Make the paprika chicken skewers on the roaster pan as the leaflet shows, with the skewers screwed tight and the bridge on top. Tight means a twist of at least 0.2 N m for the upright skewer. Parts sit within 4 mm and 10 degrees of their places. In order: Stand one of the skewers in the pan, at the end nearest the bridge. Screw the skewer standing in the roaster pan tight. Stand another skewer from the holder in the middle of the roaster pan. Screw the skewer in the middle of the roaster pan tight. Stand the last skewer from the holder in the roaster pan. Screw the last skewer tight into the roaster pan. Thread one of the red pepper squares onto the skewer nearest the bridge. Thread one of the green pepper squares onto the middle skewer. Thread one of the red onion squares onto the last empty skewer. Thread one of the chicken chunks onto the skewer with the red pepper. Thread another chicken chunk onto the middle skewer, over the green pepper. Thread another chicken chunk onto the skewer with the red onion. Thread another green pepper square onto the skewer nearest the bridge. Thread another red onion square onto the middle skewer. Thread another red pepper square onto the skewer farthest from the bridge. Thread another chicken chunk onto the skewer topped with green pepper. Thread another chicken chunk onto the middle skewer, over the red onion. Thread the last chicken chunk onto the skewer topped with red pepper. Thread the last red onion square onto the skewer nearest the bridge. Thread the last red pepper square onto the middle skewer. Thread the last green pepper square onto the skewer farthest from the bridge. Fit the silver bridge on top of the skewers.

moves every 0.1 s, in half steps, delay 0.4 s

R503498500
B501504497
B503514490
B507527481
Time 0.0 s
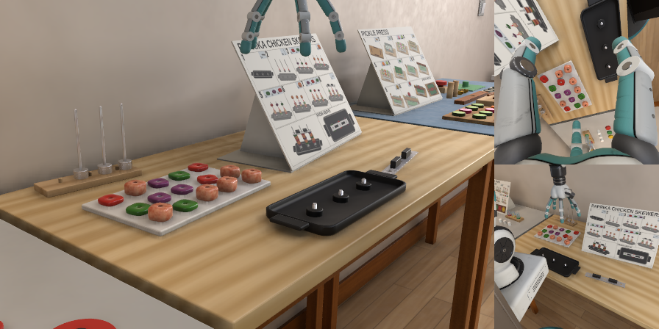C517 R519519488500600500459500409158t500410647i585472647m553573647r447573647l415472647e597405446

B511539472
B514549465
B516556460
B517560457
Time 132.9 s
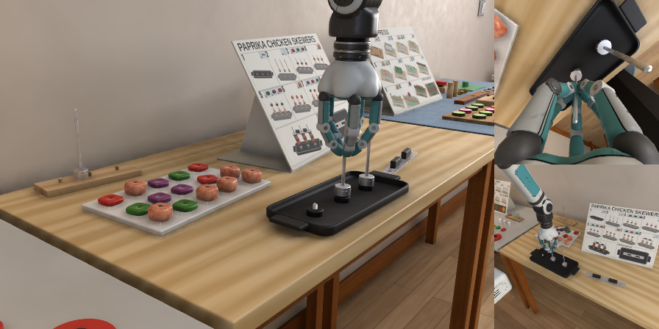C517 R543561466500600500560500420006t500489646i510497646m506509646r493508646l489497646e588414430

R503498499499546502500t500508495i488505491m493490492r508488491l514504491
R503500499499584502500t500518487i475508479m485479480r516478480l526508480
R504498501498602499500t500520485i472509476m483476476r517476476l528509476
R504498501498604499500m484478477r516477477l527508477
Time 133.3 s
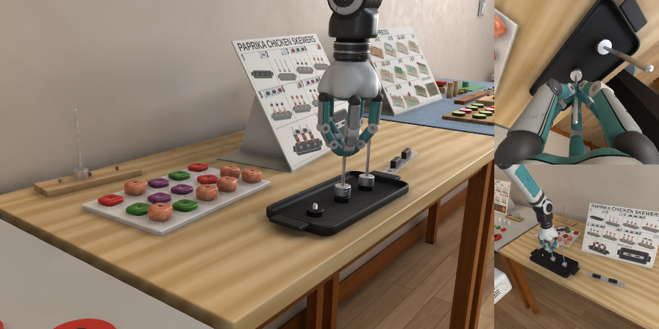C517 R543561466500600500560500420002t500491645i507497645m504507644r494508645l490497645e588414430

R504498501500604500500i474509477m484479479r515477478l527507478
R504496501500604500500t500518487l527506478
R504496501500604500500r514476478
R503496503500604500500
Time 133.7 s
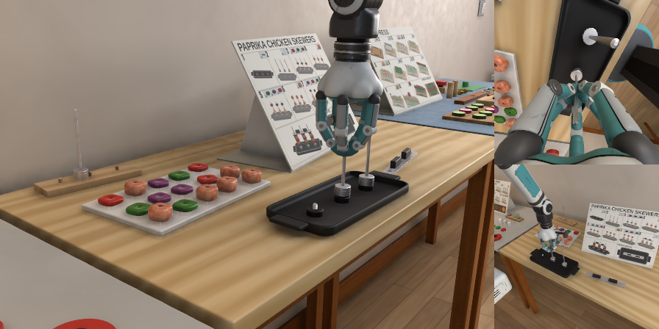C517 R543561466500600500513500401000t500492644i507497644m504506644r496507644l491498644e588414430

R503496503500604500500
R503496503500604500500
R505496504500606500500
R506496502500606500500r513475478l527505478
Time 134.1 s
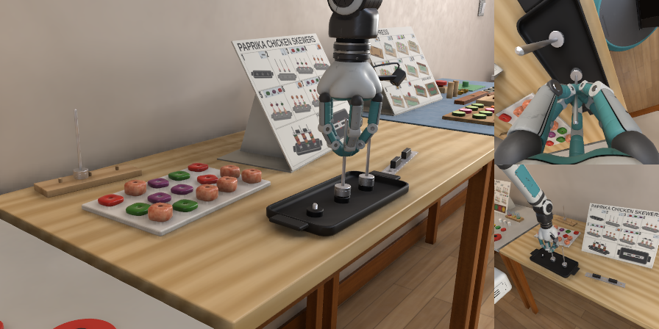C517 R543561466500600500440500420000t500492644i507498644m504506644r496507644l491498644e588414430

R506496502499604502500
R506496502499604502500
R506496502500604500500
R506496502500604500500
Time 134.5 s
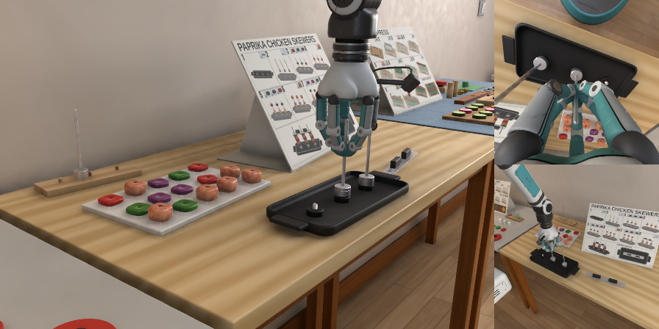C517 R543561466500600500401500485000t500492644i507498644m504506644r496507644l492498644e588414430

R506496502500604500500
R508496503498604499500i473510477l528505477
R508496501498604499500
R506496500500606500500
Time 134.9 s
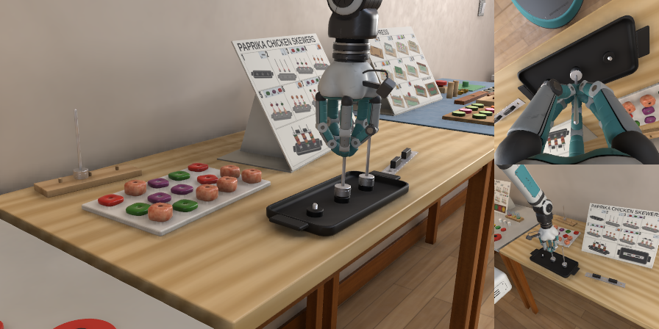C517 R542561466500600500425500566000t500492644i507497644m504505644r496506644l492498644e588414430

R506496500500606500500
R506496500500604500500
R506496500500604500500
R506496500500604500500
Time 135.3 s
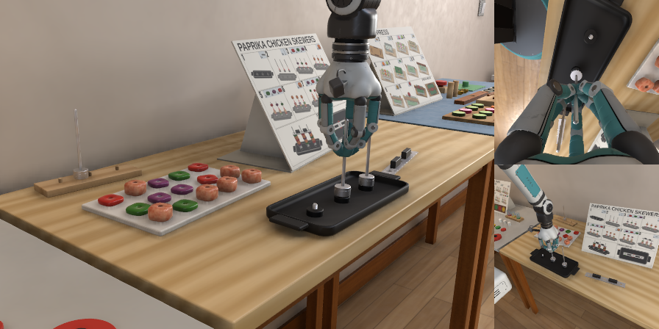C517 R542561466500600500493500600000t500492644i507497645m505505644r496506644l492497644e588414430

R506496500500604500500
R504496499500604500500t501518487m483481480r512476478
R504496499500604500500
R504496499500604500500
